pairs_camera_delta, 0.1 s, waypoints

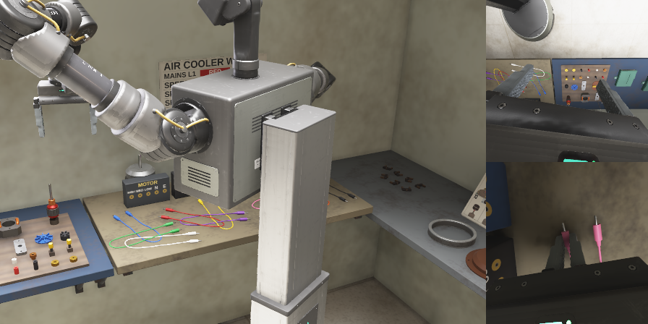R 176 96 2228, 13 85 52, 71 29 -64, 11. L -425 -77 1343, -2 92 39, -97 7 -22, 110. Base. Camera 969, 2 -92 -39

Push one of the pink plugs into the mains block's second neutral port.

R: position x=-2 y=-24 z=-11 rotation rx=+0.3 ry=+0.6 rz=+0.4 grip=-3 | L: position x=+0 y=+0 z=+0 rotation rx=+0.2 ry=-0.7 rz=-0.4 | base forward=+0 left=+0 turn_left=+0.1
